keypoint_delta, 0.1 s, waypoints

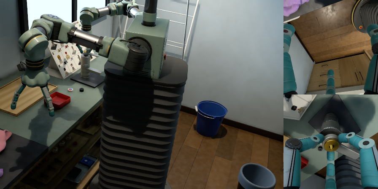R -266 801 1857, 0 100 0, 99 0 -13, 34, tips 0 -24 146, 22 13 146, -23 13 146. L -312 649 986, 0 100 0, 15 0 99, 142, tips 0 82 147, 71 -41 147, -71 -41 147. Base. Camera 1786, 6 50 87, 99 -11 0

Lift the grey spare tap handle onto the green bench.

R500500500515499496485499501t500514493i481489490m520488489 L500500499500500501500501501 B500500500
